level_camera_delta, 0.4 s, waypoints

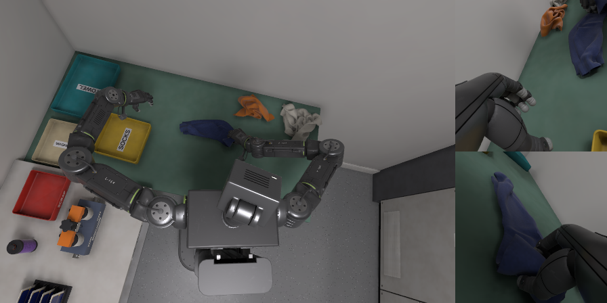R 152 1197 444, -14 98 16, -65 -22 73, 9, tips 13 28 104, 17 49 105, 3 49 105, -11 45 103, -23 46 92. L -255 1081 542, 7 100 5, -83 9 -55, 45, tips 13 -10 104, 18 -68 105, 3 -68 105, -10 -68 102, -23 -70 92. Base. Camera 1213, 10 95 30, 99 -11 0

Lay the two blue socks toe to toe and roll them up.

R498491503480497481491t501514496i500492498m500496499r500499500l500499500 L500500500500500500499t500500500i500499500m500500500r500500500l500500500 B500500500
